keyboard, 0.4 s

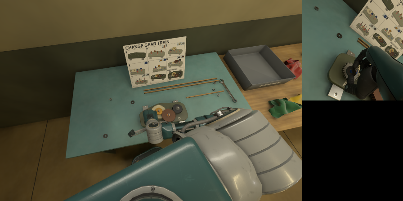R -24 691 211, -2 100 7, -19 -7 98, 12, tips 18 28 107, 17 64 109, 6 45 64, -10 42 57, -22 41 52. Base. Camera 1615, 0 90 45, 100 0 0

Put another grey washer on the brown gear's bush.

> d82 r11 w24 i3 x3 thumb 0 -1 1 index 0 1 0 middle 0 -1 3 ring 0 1 2 little 1 -1 2
